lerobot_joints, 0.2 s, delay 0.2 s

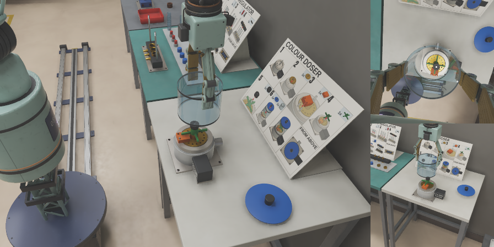R joints 25 26 111 1 43 153, 647 -283 251, 1 1 -100, 3 -100 -1, 133. Torso joints 165. Base. Camera 426 -978 786, 18 71 -68, 97 -24 1
{"j1.pos": 24.9, "j2.pos": 25.6, "j3.pos": 110.8, "j4.pos": 0.8, "j5.pos": 43.5, "j6.pos": 153.1, "grip.pos": 76, "t1.pos": 164.9, "forward.pos": 0.0, "left.pos": 0.0, "turn_left.pos": 0.0}

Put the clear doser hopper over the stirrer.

{"j1.pos": 26.6, "j2.pos": 28.1, "j3.pos": 113.6, "j4.pos": -0.3, "j5.pos": 38.4, "j6.pos": 152.2, "grip.pos": 62, "t1.pos": 164.8, "forward.pos": 0.0, "left.pos": 0.0, "turn_left.pos": 0.0}
